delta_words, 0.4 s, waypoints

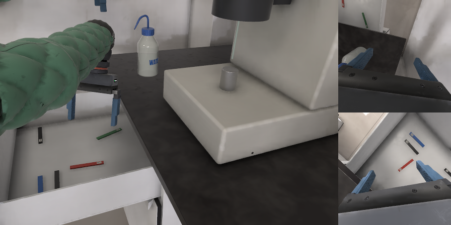R -186 386 598, -7 94 -34, -98 0 19, 110. L -243 174 1029, 0 100 0, -38 0 93, 110. Camera 1234, 2 52 86, 100 -5 0

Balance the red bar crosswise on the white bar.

R left 45 down 144 away 33 tipnear 9 ccw 27 L right 0 tipaway 0
